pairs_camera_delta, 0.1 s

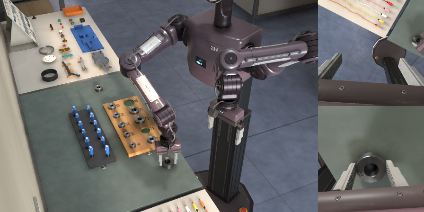R 40 255 1849, 1 78 62, -99 11 -12, 57. L 227 93 1412, 1 78 62, -70 -43 56, 110. Base. Camera 1350, -1 -79 -62

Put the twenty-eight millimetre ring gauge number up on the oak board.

R: position x=-5 y=-25 z=-8 rotation rx=-0.3 ry=-0.1 rz=+0.1 grip=-10 | L: position x=+0 y=+0 z=+0 | base forward=+0 left=+0 turn_left=+0.0
